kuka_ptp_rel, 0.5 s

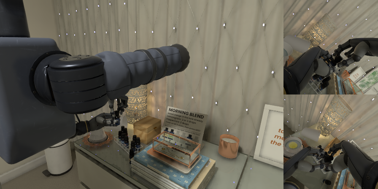R joints 96 13 -107 117 51 -80 105, 447 40 208, 0 0 -100, 99 12 0, 33, tips 15 22 124, 24 71 125, 6 71 126, -10 40 66, -21 39 59. L joints 47 45 -109 115 111 65 26, 445 43 174, 44 -90 1, -90 -44 -7, 18, tips 15 -29 124, 22 -63 126, 4 -62 125, -12 -60 122, -27 -59 110. Torso joints 750. Base. Camera -145 -527 545, 78 55 -28, 57 -82 -1

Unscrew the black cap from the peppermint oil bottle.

R: PTP_REL {A1 -1.82, A2 -5.17, A3 1.46, A4 -4.33, A5 4.25, A6 -10.59, A7 13.08}
R: GRIP(15.8)
R: SET_thumb({thumb_x 0.1, thumb_y 3.5, thumb_z 0.0})
R: SET_index({index_x 0.0, index_y -6.3, index_z 0.1})
R: SET_middle({middle_x 0.0, middle_y -6.0, middle_z -0.1})
L: PTP_REL {A1 -0.21, A2 -0.13, A3 -0.10, A4 -0.49, A5 -0.38, A6 0.07, A7 0.43}
L: GRIP(3.3)
SET_torso({t1 2.7})
